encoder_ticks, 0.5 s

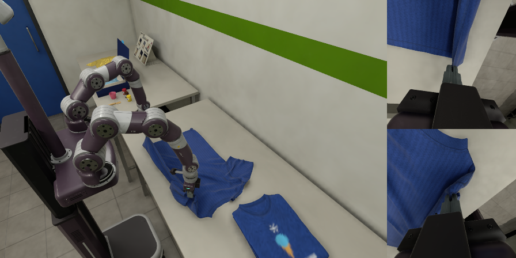R joints 17 35 56 70 0 22 25, 403 -294 79, -5 2 -100, -67 -74 2, 5. L joints 11 50 22 101 0 13 -101, 389 253 90, -9 -1 -100, -100 0 9, 2. Torso joints 833. Base. Camera 112 -907 1034, 37 69 -63, 86 -51 -5
2243,2451,2683,2848,2050,2294,2330,5,2173,2613,2295,3197,2043,2191,904,2,833,0,0,2048

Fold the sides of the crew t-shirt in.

2224,2617,2588,2704,2047,2403,2352,0,2156,2757,2238,3018,2044,2304,919,0,833,0,0,2048
